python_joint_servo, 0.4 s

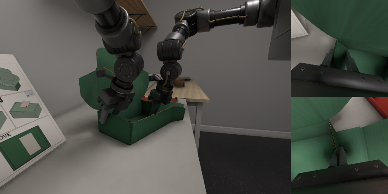R joints 90 2 -124 98 -62 -28 16, 526 -74 822, 39 -6 -92, -15 -99 0, 2. L joints 85 24 -110 101 -54 -36 -30, 593 140 856, 50 -9 -86, -17 -99 1, 38. Torso joints 756. Base. Camera 226 538 1052, 47 -85 -22, -87 -49 1
right.servo_j([1.563, 0.033, -2.165, 1.718, -1.088, -0.484, 0.272])
right.gripper.move(0.002)
left.servo_j([1.476, 0.420, -1.922, 1.756, -0.935, -0.633, -0.519])
left.gripper.move(0.038)
torso.move(0.756)
base.move(0.000, 0.000, 0.000)

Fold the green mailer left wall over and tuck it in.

right.servo_j([1.562, 0.033, -2.165, 1.713, -1.087, -0.482, 0.270])
right.gripper.move(0.000)
left.servo_j([1.467, 0.408, -1.932, 1.743, -0.947, -0.635, -0.518])
left.gripper.move(0.030)
torso.move(0.755)
